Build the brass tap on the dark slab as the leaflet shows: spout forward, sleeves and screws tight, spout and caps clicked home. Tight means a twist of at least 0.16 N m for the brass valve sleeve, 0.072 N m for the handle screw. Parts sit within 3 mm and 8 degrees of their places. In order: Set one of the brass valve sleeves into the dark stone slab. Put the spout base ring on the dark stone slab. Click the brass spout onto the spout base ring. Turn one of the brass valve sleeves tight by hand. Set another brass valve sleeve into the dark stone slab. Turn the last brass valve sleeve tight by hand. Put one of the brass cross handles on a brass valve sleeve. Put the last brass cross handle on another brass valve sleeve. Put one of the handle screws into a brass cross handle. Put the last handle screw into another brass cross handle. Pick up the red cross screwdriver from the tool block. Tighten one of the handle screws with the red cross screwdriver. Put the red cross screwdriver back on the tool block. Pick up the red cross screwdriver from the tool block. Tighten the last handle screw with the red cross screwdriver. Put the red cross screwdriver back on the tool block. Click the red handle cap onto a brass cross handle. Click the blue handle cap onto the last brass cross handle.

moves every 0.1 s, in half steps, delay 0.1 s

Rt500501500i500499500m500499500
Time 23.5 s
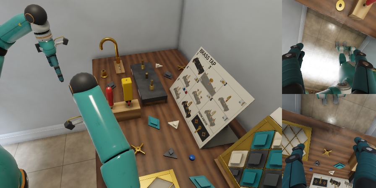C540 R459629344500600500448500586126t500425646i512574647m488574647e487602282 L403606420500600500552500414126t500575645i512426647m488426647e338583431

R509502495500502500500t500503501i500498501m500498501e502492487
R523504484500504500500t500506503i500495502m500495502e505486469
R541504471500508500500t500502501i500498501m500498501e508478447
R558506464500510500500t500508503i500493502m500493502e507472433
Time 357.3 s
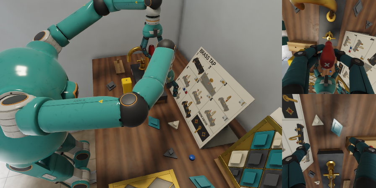C540 R520634403500600500402500478104t500439646i512560647m488560647e490585336 L510602444500600500600500507017t500517645i512482646m488484645e451559487

L503508501500602500500
L501508502500586500500
L500508500500562500500
L500508500501534502500
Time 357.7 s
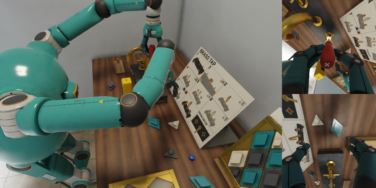C540 R520633403500600500402500478104t500439646i512560647m488560647e490585336 L510602444501600500582499443017t500517645i512482646m488484645e452561488

hold
hold
L500508500498522501500
L500508500498548501500
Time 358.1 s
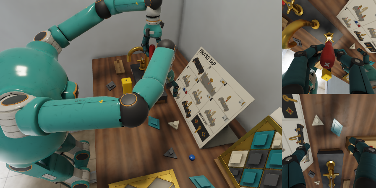C540 R520633403500600500402500478104t500439646i512560647m488560647e490585336 L511602444501600500575500434017t500517645i512482646m488484645e452561488

L498508501501574502500
L498508501501596502500e501504502
L501508502501604502500
L501508502501606502500
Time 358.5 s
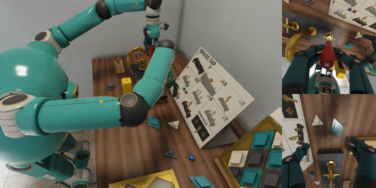C540 R520634403500600500402500478104t500439646i512560647m488560647e490585336 L510602444501600500524500403017t500517645i512482646m488484645e453562488

L501508502501606502500
L501508502500606500500
L501508502501606502500e498498501
L501508502501606502500
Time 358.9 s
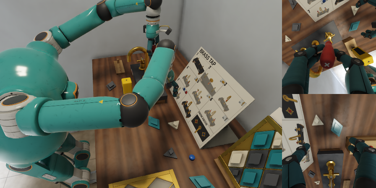C540 R520633403500600500402500478104t500439646i512560647m488560647e490585336 L510602444501600500448500415017t500517645i512482646m488484645e453564488

L501508502501606502500
L501508502501606502500
L501508502501608502500e501510502
L499508503500602500500
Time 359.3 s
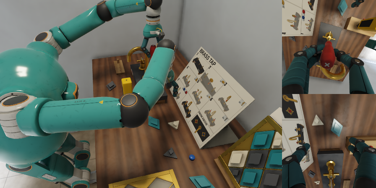C540 R520633403500600500402500478104t500439646i512560647m488560647e490585336 L511602444500600500402500478017t500517645i512482646m488484645e454565488

L499508503500584500500
L501508502503562501500
L503508501503534501500
hold
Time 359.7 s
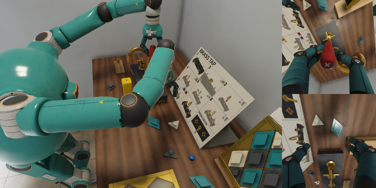C540 R520633403500600500402500478104t500439646i512560647m488560647e490585336 L510602444500600500406501533017t500517645i512482646m488484645e454566488

hold
hold
L501506502
L500504500
L500500500
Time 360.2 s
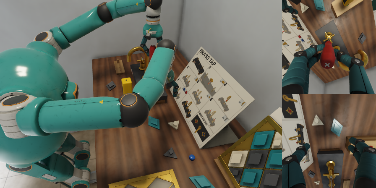C540 R520633403500600500402500478104t500439646i512560647m488560647e490585336 L510602444500600500406500535017t500517645i512482646m488484645e454566488

L498494501
L499492503
L501492502500496500500
L501496502500478500500
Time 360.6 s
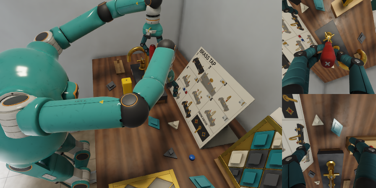C540 R520633403500600500402500478104t500439646i512560647m488560647e490585336 L510600445500600500406500534017t500517645i512482646m488484645e454565488

L500500500500456500500e491480501
L498500501500428500500
L498498501500406500500e489478502
L500504500500400500500
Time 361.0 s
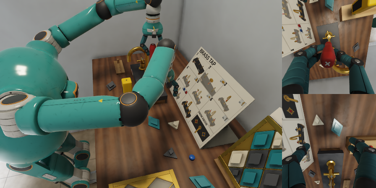C540 R520634403500600500402500478104t500439646i512560647m488560647e490585336 L510600445500600500401500483017t500517645i512482646m488484645e452562488

L500500500500398500500
L499500498500396500500
L500500500500394500500
Re502500499 L500500500500396500500e494484497
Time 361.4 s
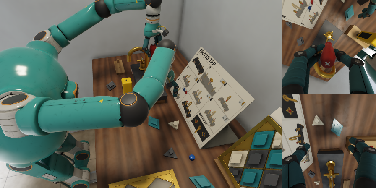C540 R520633403500600500402500478104t500439646i512560647m488560647e490585336 L510600445500600500441500419017t500517645i512482646m488484645e452560488

L500500500500396500500
L500498500500396500500
L500496500499396498500
L501500502500398500500
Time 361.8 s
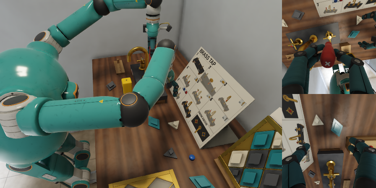C540 R520633403500600500402500478104t500439646i512560647m488560647e490585335 L510600445500600500516500401017t500517645i512482646m488484645e450557487

L501500502500396500500
L500500500500396500500e492482495
L499500498500396500500
L499500498500396500500
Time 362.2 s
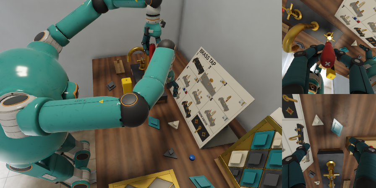C540 R520634403500600500402500478104t500439646i512560647m488560647e490585336 L510600445500600500581500441017t500517645i512482646m488484645e449554486

L502502499500396500500
L502500499500398500500
L499498498500398500500
L500498500500396500500e492480491
